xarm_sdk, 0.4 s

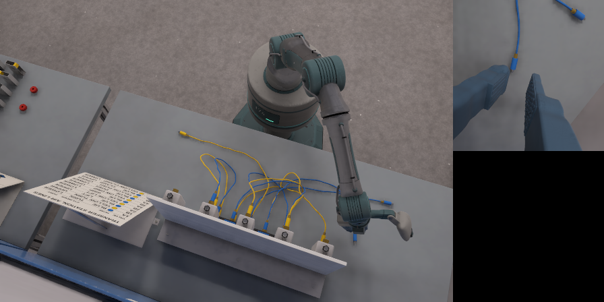R 439 563 130, -16 28 -95, -47 82 32, 26. Base. Camera 866 412 1437, -27 -26 -93, -60 80 -5
arm.set_servo_cartesian([438.6, 563.3, 129.8, 161.2, 0.1, -150.2])
arm.set_gripper_position(245)
base.move(0.0, 0.0, 0.0)

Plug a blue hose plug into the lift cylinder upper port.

arm.set_servo_cartesian([435.3, 567.4, 56.5, 160.1, 0.1, -148.7])
base.move(0.0, -0.2, 0.0)
